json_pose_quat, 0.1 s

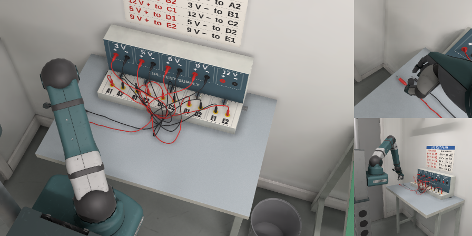R 473 378 76, -10 29 -95, 96 28 -2, 10, tips 18 29 106, 18 65 108, 6 44 74. Base. Camera -316 -374 1517, 52 20 -83, 36 -93 0
{"arm": {"position": [0.473, 0.378, 0.076], "rotation": [0.131, -0.591, -0.791, -0.088], "gripper": 0.010, "thumb": [0.018, 0.029, 0.106], "index": [0.018, 0.065, 0.108], "middle": [0.006, 0.044, 0.074]}, "base": [0.000, 0.000, 0.000]}

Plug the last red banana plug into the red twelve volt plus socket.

{"arm": {"position": [0.468, 0.389, 0.040], "rotation": [0.128, -0.577, -0.802, -0.091], "gripper": 0.011, "thumb": [0.018, 0.029, 0.107]}}
